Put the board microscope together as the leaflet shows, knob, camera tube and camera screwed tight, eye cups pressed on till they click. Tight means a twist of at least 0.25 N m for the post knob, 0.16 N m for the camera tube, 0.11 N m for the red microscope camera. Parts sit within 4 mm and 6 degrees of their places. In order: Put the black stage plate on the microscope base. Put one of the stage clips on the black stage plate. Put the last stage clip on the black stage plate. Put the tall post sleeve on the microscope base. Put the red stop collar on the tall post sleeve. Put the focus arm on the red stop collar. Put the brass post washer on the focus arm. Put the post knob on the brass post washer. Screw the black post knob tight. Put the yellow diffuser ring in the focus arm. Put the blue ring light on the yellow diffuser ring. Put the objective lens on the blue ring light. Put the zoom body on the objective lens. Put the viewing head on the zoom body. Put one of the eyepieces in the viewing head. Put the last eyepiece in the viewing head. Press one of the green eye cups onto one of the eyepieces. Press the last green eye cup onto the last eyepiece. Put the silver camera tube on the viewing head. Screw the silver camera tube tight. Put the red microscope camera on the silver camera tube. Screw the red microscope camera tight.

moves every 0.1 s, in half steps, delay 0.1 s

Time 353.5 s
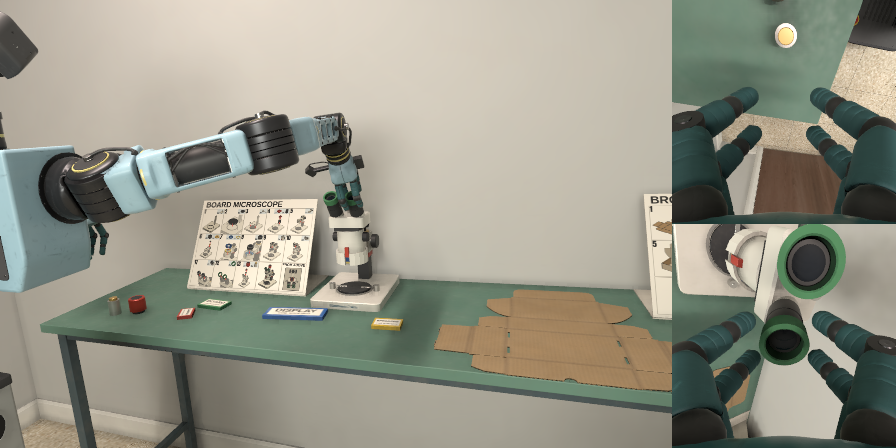C512 R504547556520581556500443582042t519471631i519529631m481529631r481471631e468507453 L317577571500600500483500401039t518528631i519472631m481472631r481528631e249519537

R497498499
Ri500499500e497492503
hold
R497496497
R493484487
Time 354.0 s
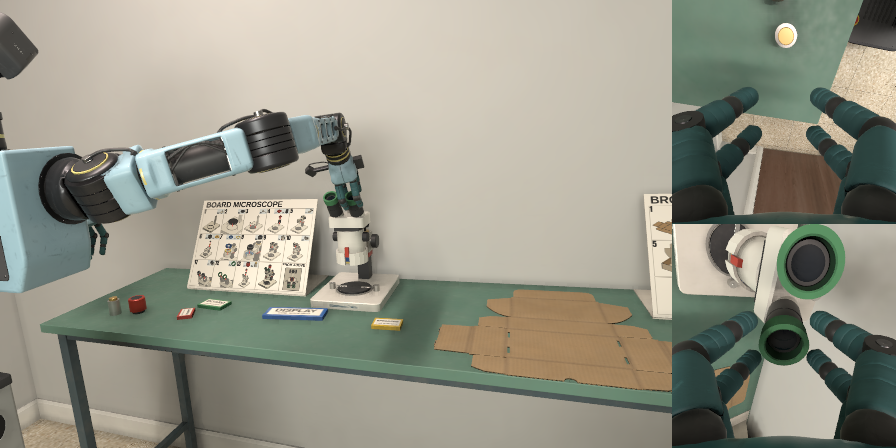C512 R504547556520581556500443582040t519472631i519528631m481528631r481472631e468506453 L317577571500600500483500401039t518528631i519472631m481472631r481528631e249519537

R490468478
R489458470
R489456468
R491468475
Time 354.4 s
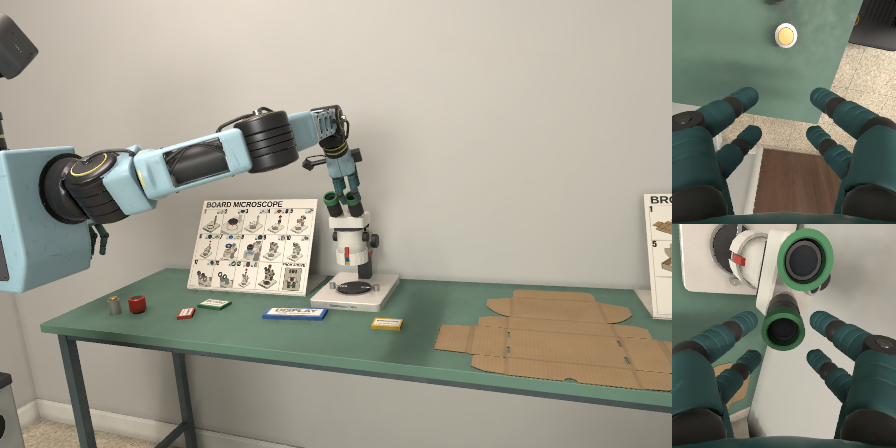C512 R503542552520581556500443582040t519472631i519528631m481528631r481472631e468506450 L317577571500600500483500401039t518528631i519472631m481472631r481528631e249519537

hold
hold
R497498499
hold
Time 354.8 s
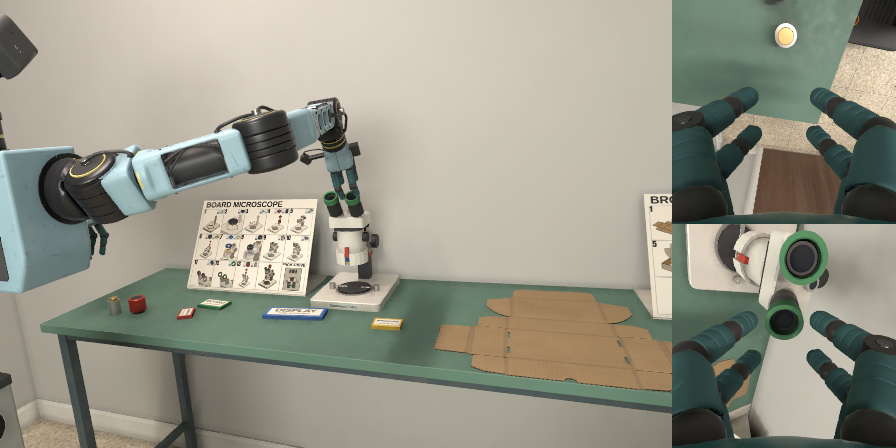C512 R502539550520581556500443582040t519472631i519528631m481528631r481472631e468506447 L317577571500600500483500401039t518528631i519472631m481472631r481528631e249519537

R496498495 L499502498500498500500
R491498482494502502500 L511520494500494500500
R484500466485500505500 L526546491500488500500
R476502445475500509500 L545574488500480500500
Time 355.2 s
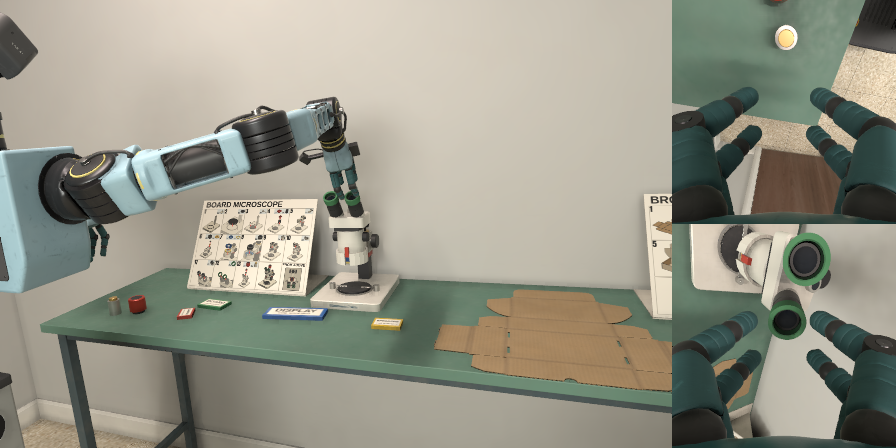C512 R502539549519582554501445583040t519472631i519528631m481528631r481472631e468506447 L318579571500600500485500401039t518528631i519472631m481472631r481528631e249520537

R468504428468500511500 L559594486500476500500
R464504415462500513500 L554590485502476499500
R462506411459500515500 L544572487502482499500
R462504410459500515500e499490490 L524542489501488497500
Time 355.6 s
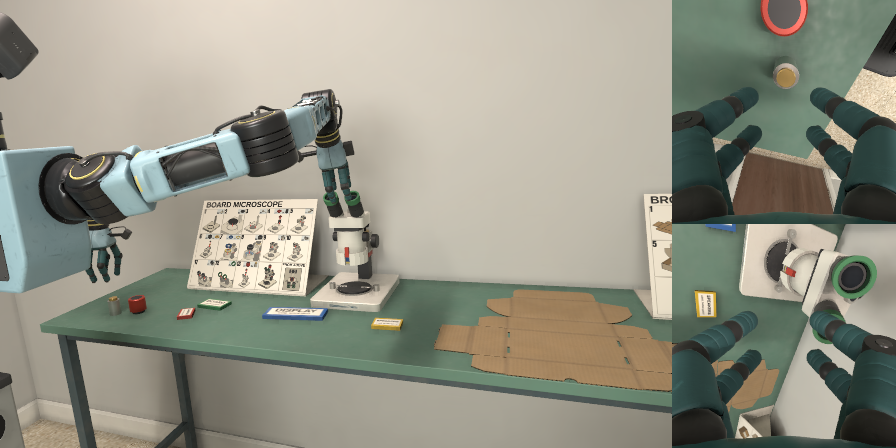C512 R496540536514592538504462592040t519472631i519528631m481528631r481472631e469506443 L328594569499600500499500400039t518528631i519472631m481472631r481528631e257525542

R462504410459500517500 L511518494
R460504412459500515500 L501504497
R463506413460500514500 L499500498502500499500
R468504428466500512500
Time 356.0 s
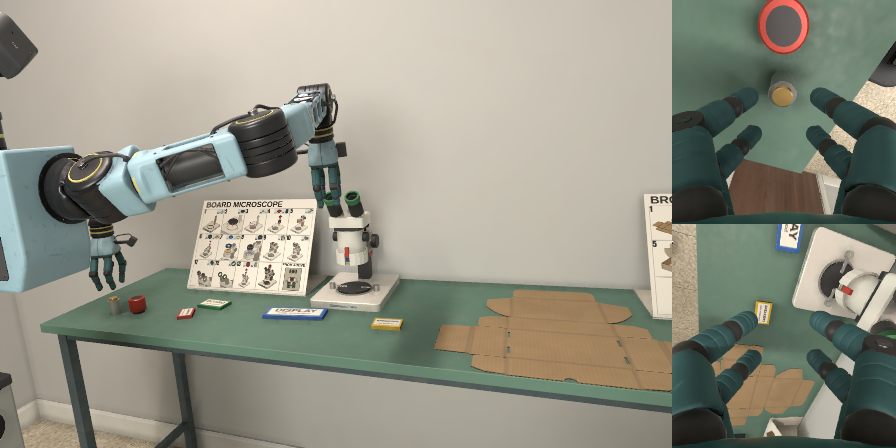C512 R490542520505599515506485599040t519472631i519528631m481528631r481472631e469506440 L330598568500600500503500400039t518528631i519472631m481472631r481528631e259527543

R477504447474500509500
R484502467483500506500
L497500499
hold
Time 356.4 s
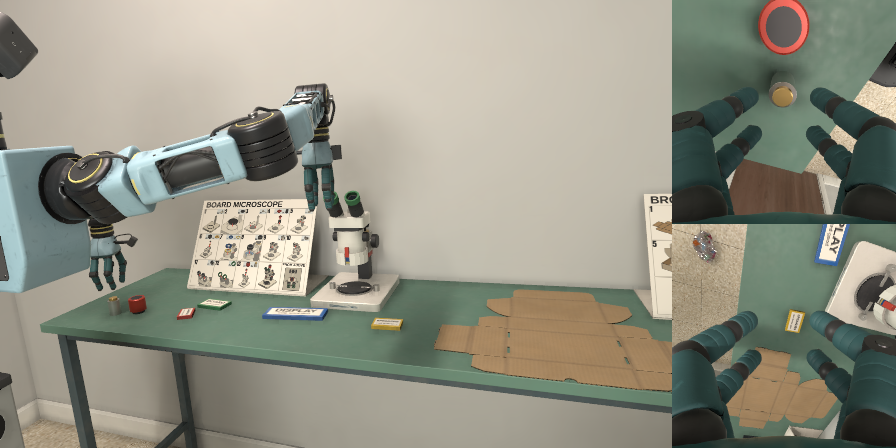C512 R486542511501600501507499600040t519472631i519528631m481528631r481472631e469507438 L330598568500600500502500400039t518528631i519472631m481472631r481528631e260527543

hold
hold
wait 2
L496500499
hold
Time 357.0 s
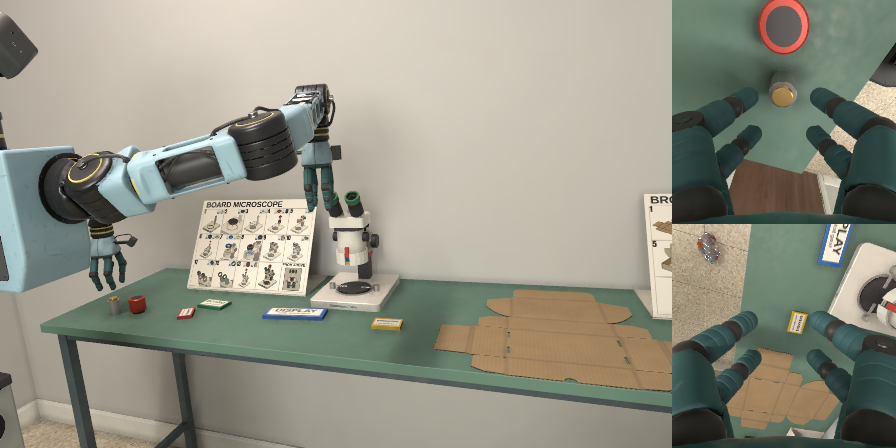C512 R486543511500600500507500600040t519472631i519528631m481528631r481472631e469507438 L330598568500600500502500400039t518528631i519472631m481472631r481528631e259527543

hold
hold
L496518499
L496536499
L495554498
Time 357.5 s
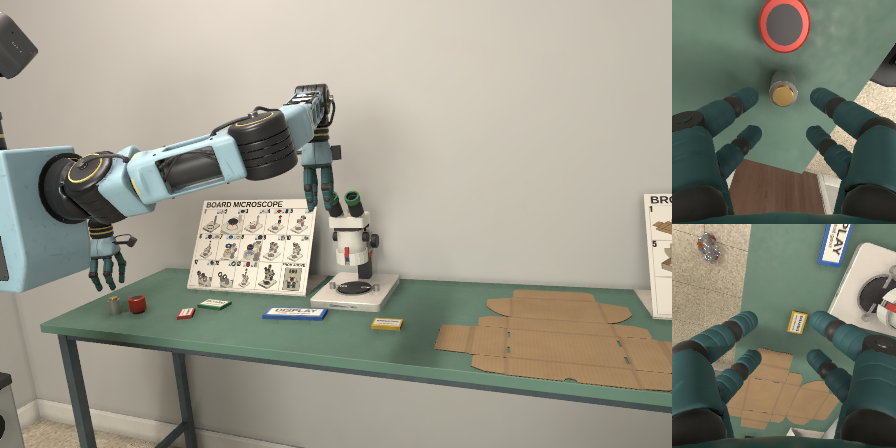C512 R486542511500600500507500600040t519472631i519528631m481528631r481472631e469507438 L330599568500600500502500400039t518528631i519472631m481472631r481528631e259528543

L497558497e511518502
L497552497e511516502
L497538499499500498500e510510503
L497522499
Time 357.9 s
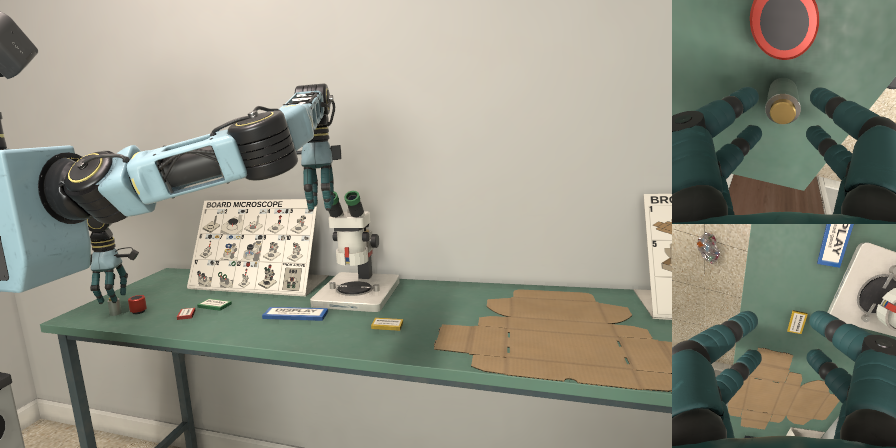C512 R486542511500600500507500600040t519472631i519528631m481528631r481472631e469507438 L330609568500600500502500400039t518528631i519472631m481472631r481528631e261531543

L497510499
hold
hold
hold
